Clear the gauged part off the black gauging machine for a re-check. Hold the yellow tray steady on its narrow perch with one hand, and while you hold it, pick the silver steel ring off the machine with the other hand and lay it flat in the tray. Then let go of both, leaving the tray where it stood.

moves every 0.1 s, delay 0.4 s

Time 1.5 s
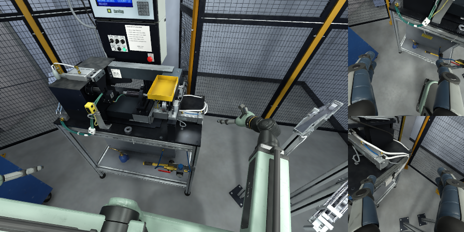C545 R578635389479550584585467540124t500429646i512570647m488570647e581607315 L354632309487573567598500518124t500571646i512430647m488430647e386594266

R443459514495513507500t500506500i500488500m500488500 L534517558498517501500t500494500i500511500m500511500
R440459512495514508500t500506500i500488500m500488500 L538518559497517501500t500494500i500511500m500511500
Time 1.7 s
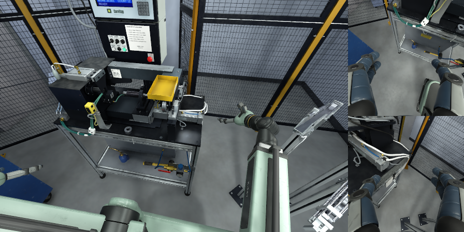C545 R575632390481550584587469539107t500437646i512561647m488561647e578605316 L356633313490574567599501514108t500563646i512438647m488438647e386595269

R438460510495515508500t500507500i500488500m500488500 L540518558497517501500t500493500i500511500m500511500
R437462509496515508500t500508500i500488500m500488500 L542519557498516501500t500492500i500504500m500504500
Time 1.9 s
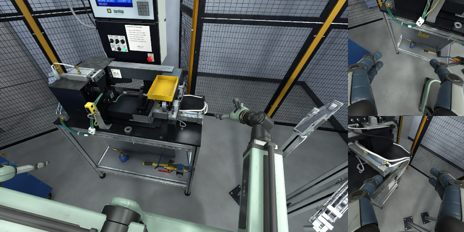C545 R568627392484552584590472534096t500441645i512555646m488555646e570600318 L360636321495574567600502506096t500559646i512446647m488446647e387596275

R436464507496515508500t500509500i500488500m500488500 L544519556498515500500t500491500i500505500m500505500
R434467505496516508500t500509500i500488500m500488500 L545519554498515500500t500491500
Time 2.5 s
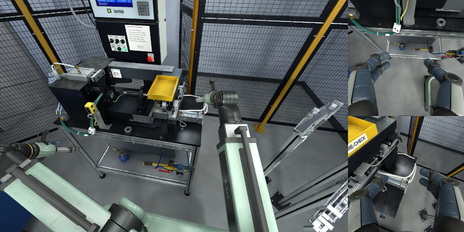C545 R538609397497558582598486513061t500455646i512533647m488533647e542583324 L380645348511577562598502479069t500545646i512459647m488459647e394602298

R435485502496516507500t500512500 L550520549498512501500t500502501i500494501m500494501
R443490502497514506500t500503499i500496499m500496499 L552520548498511501500
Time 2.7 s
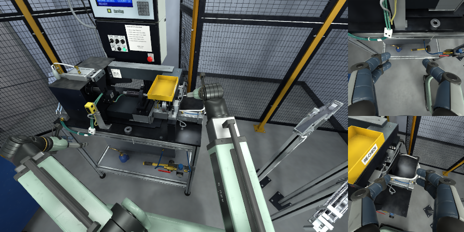C545 R528605398502560580599490505049t500460646i512526647m488526647e531578326 L387649356516578560596503472063t500543646i512462647m488462647e398604305

R453494501497511505500t500513496i500488497m500488497 L552520547498511501500
R467497501498508503500t500505499i500497499m500497499 L551519545498510500500t500503500
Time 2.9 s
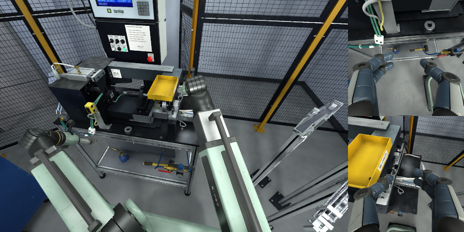C545 R517602398507562578600494496038t500468646i512524647m488524647e519574329 L395652364519579558594503465055t500538645i512466646m488466646e402606312

Rt500513497i500492498m500492498 L548517542498510500500
Rt500498502i500506502m500506502 L542515536498508500500
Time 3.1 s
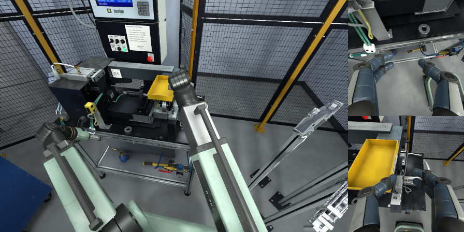C545 R507600398511564576599497488031t500473646i512521646m488521646e509571331 L403655372522580556591503459059t500538646i512463647m488463647e406608320

R498499500 L535512530499506501500
L525509521499504500500
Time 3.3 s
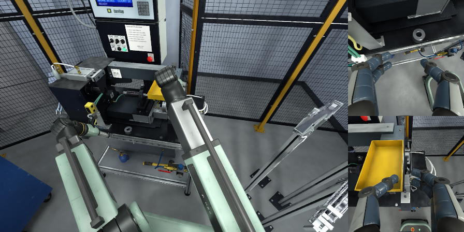C545 R500599399514565574598499483019t500479643i512515645m488515645e502570333 L411658379525581553589503454063t500541646i512461647m488461647e411610327

hold
L507501505500501500500
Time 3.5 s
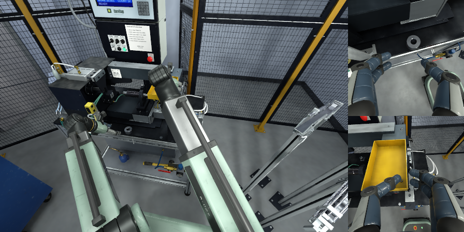C545 R499599399515566574598499481015t500483643i512515645m488515645e500569333 L418661385528582551586502449064t500541646i512460647m488460647e415612333

hold
hold
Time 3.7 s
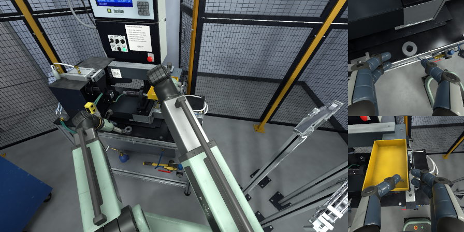C545 R498599399515566574598500481025t500478645i512520647m488520647e500569333 L423663389529582549585502447064t500541646i512460647m488460647e418613337

hold
hold
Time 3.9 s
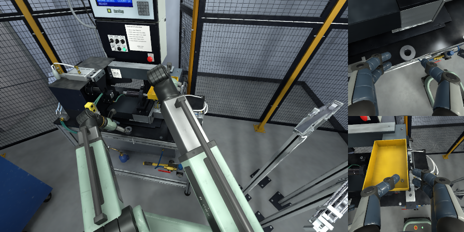C545 R498599399515566574598500481026t500478645i512521647m488521647e500569333 L424664390529582549584502446064t500541646i512460647m488460647e419614339

hold
hold
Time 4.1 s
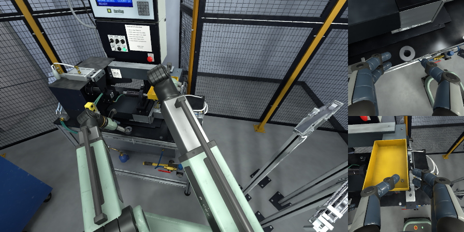C545 R498599399515566574598500481026t500478645i512521647m488521647e500569333 L425664391529582549584502446064t500541646i512460647m488460647e419614339

R501499500 L501498500
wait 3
R503505506
R505513513
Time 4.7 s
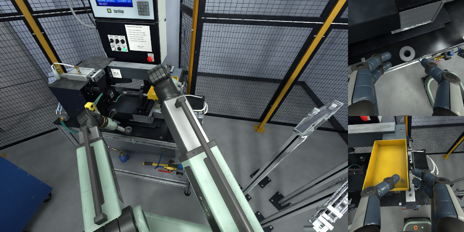C545 R498599399515566574598500481026t500478645i512521647m488521647e500569333 L425663391529582549584502446064t500541646i512460647m488460647e419614339

R507521518500499501500
R507526519
R506525516
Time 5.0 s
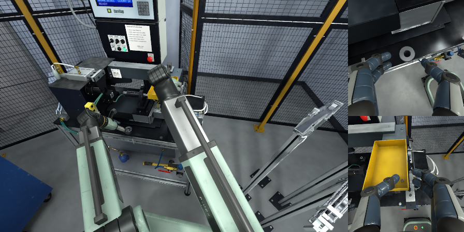C545 R498599399515566574598500481026t500478645i512521647m488521647e500569333 L425663391529582549584502446064t500541646i512460647m488460647e419614339

R505523511
R503518507500500500500
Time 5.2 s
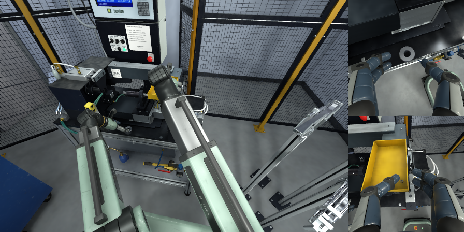C545 R499601401515566574598500481026t500478645i512521647m488521647e501572336 L425663391529582549584502446064t500541646i512460647m488460647e419614339

R502514504
R501508502
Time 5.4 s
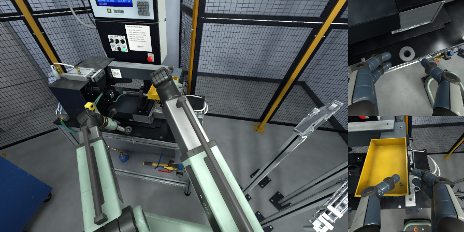C545 R500606404514566574598500482026t500478645i512521647m488521647e502575338 L425663391529582549584502446064t500541646i512460647m488460647e419614339

R501504501
hold
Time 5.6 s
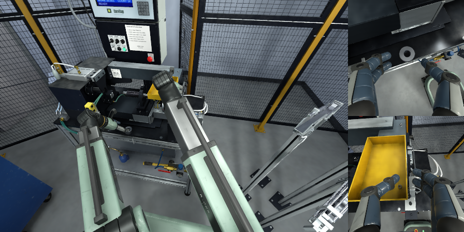C545 R501609406514566574598500482026t500478645i512521647m488521647e502578339 L425663391529582549584502446064t500541646i512460647m488460647e419614339

hold
hold
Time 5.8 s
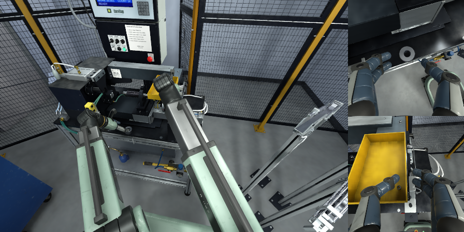C545 R501612406514566574598500482026t500478645i512521647m488521647e503579340 L425663391529582549584502446064t500541646i512460647m488460647e419614339

Rt500505500i500494500m500494500 L504505505
L507512510
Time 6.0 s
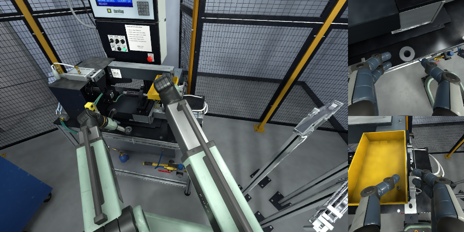C545 R501612406514566574598500482026t500478645i512521647m488521647e503580340 L425663391529582549584502446064t500541646i512460647m488460647e419614339

Rt500505500i500494500m500494500 L510520514
Rt500505500i500494500m500494500 L511524515
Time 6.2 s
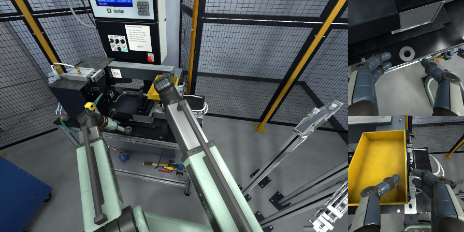C545 R501612406514566574598500482026t500478645i512521647m488521647e503580340 L425663391529582549584502446064t500541646i512460647m488460647e419614339

Rt500505500i500494500m500494500 L509524512
Rt500505500i500494500m500494500 L507521508
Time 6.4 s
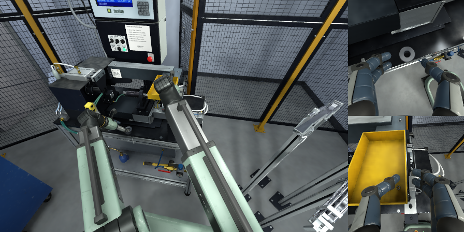C545 R501612406514566574598500482019t500481645i512517647m488517647e503580340 L426665392529582549584502446064t500541646i512460647m488460647e420615340

Rt500505500i500494500m500494500 L504517505
Rt500505500i500494499m500494499 L503513503
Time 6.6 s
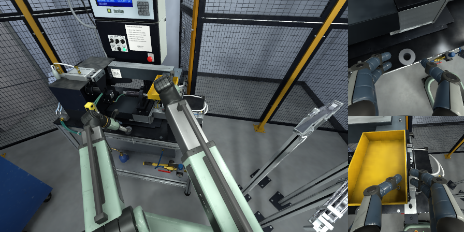C545 R501612407514566574598500482013t500484645i512514647m488514647e503580340 L427669394529582549584502446064t500541646i512460647m488460647e421618342

Rt500505500
Rt500505498i500495498m500495498
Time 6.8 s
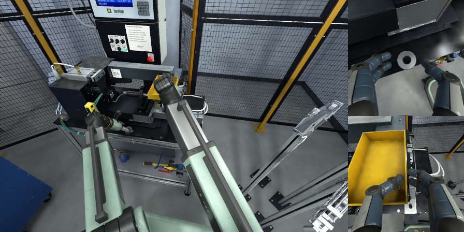C545 R501612406514566574598500482006t500487645i512510647m488510647e503580340 L428672396529582549584502446064t500541646i512460647m488460647e421621343

Rt500516491i500486493m500487493
Rt500526483i500478488m500478488
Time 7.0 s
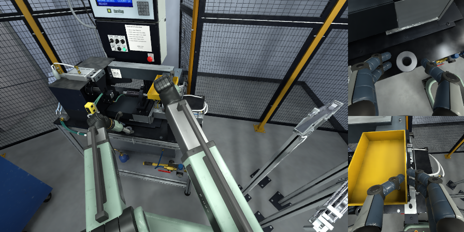C545 R501612406514566574598500482001t500490646i512508647m488508647e503580340 L429675396529582549584502446064t500541646i512460647m488460647e422623344

Rt500529480i500476486m500476486
Rt500528482
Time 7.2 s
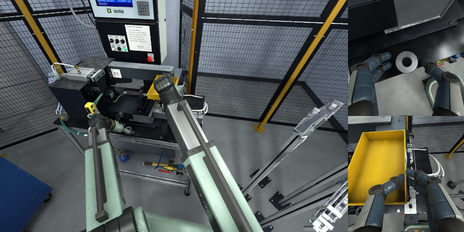C545 R501612406514566574598500482000t500490646i512507647m488507647e503580340 L429676397529582549584502446064t500541646i512460647m488460647e422623344

Lt500495500i500505500m500505500
L501500499
Lt500495500i500505500m500505500
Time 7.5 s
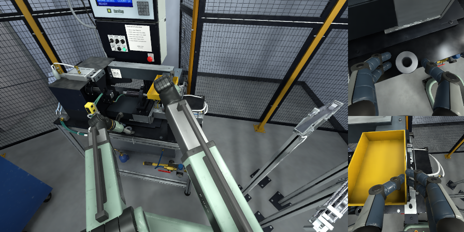C545 R501613406514566574598500481000t500492645i512506646m488506646e503580340 L429676397529582549584502446064t500541646i512460647m488460647e422623344

Lt500495500i500505500m500505500
L501499499t500495500i500505500m500505500
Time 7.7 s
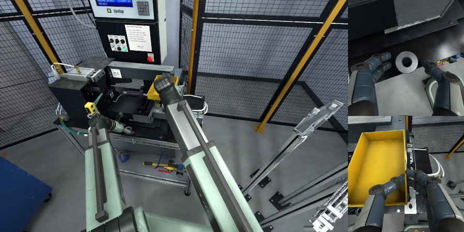C545 R501613406514566574598500481000t500492644i512506646m488506646e502580340 L429676397529582549584502446064t500541646i512460647m488460647e422623344

Lt500495500i500506500m500506500
Lt500494500i500506500m500506500
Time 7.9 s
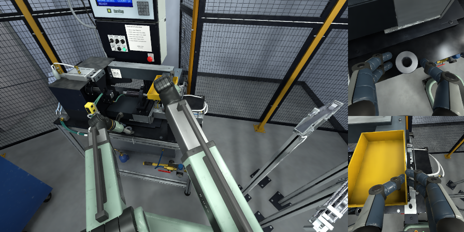C545 R501613406514566574598500481000t500492644i512506646m488506646e502580340 L429676397529582549584502446056t500537646i512464647m488464647e422624344

Lt500499500i500506500m500506500
Lt500498500i500501500m500501500
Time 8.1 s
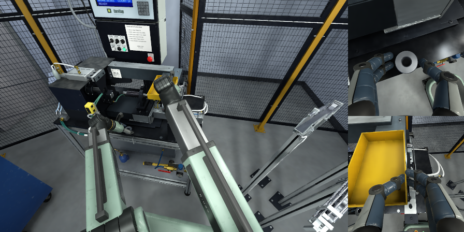C545 R501613406514566574598500481000t500492644i512506646m488506646e502580340 L429676397529582549584502446051t500535646i512467647m488466647e422624344

Lt500486496i500510497m500510497
Lt500473490i500519494m500519494
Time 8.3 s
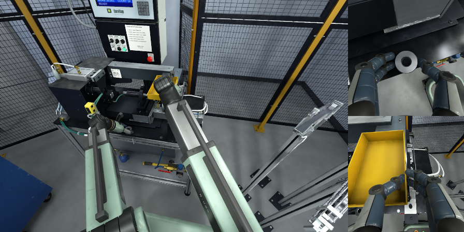C545 R501613406514566574598500481000t500492644i512506646m488506646e502580340 L429676396529582549584502446045t500532646i512470647m488470647e422624344

Lt500465485i500526491m500526491
hold
Li500526491m500526491
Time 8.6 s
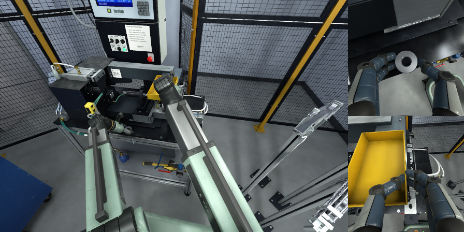C545 R501613406514566574598500481000t500492644i512506646m488506646e502580340 L429676396529582549584502446042t500531646i512472647m488472647e422624344

hold
hold
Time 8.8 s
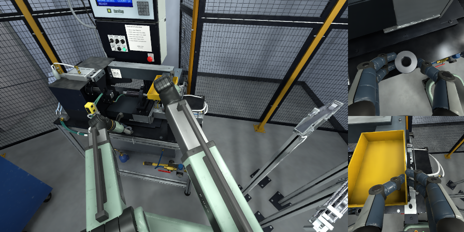C545 R501613406514566574598500481000t500492644i512506646m488506646e502580340 L429676396529582549584502446040t500529645i512472647m488472646e422624344

L501495500
L500490499
L500484499
L500478498
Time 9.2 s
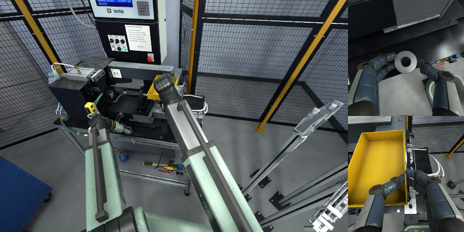C545 R501613406514566574598500481000t500492644i512506646m488506646e502580340 L429676396529582549584502446040t500529645i512472647m488472646e422624344

L499470497
L499463497
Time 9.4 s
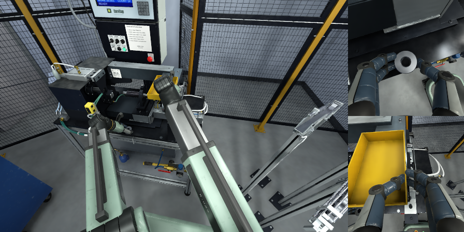C545 R501613407514566574598500481000t500492644i512506646m488506646e502580340 L429675396529582549584502446039t500529645i512472647m488472646e422623344

L499462497
L499467497
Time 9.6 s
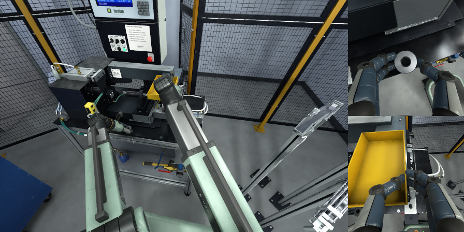C545 R501613406514566574598500481000t500492644i512506646m488506646e503580340 L429673396529582549584502446039t500529645i512472647m488472646e422621343

L499478498
L500487498
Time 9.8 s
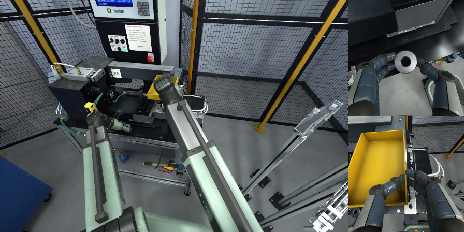C545 R501613406514566574598500481000t500492644i512506646m488506646e503580340 L429667396529582549584502446039t500529645i512472647m488472646e422617343

hold
hold
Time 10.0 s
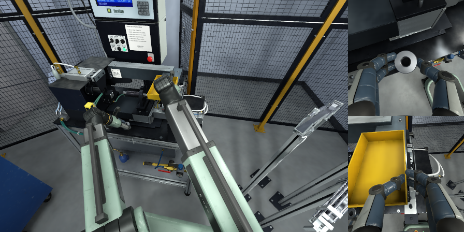C545 R501613406514566574598500481000t500492644i512506646m488506646e503580340 L429662395529582549584502446039t500529645i512472647m488472646e422612343

hold
hold
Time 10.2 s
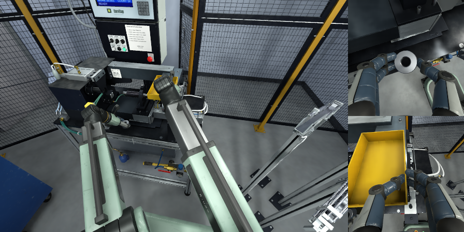C545 R501613406514566574598500481000t500492644i512506646m488506646e502580340 L428660395529582549584502446039t500529645i512472647m488472646e422610343

L501485500500502500500
L502469501500504500500
